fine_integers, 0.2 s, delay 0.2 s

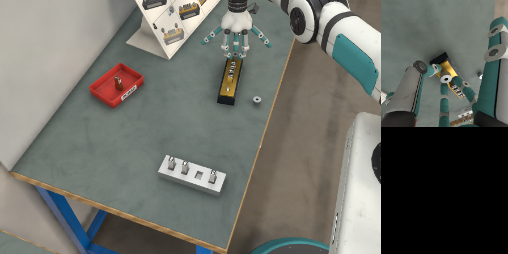R 506 -519 924, -11 21 -97, -20 95 23, 36, tips 0 -25 147, 111 -36 131, 16 21 147, -16 21 147, -113 -37 129. Base. Camera 305 443 1783, 21 -57 -80, -94 -35 0
50560,-51931,92384,3309,-30148,-3356,3605,0,-2492,14695,11098,-3593,13072,1564,2125,14728,-1611,2139,14724,-11303,-3695,12894,0,0,0

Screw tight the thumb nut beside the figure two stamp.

50542,-51851,92413,3325,-30371,-2621,3328,0,-2402,14678,11223,-3617,12948,1430,1986,14690,-1443,1983,14672,-11318,-3712,12876,-4,2,-2
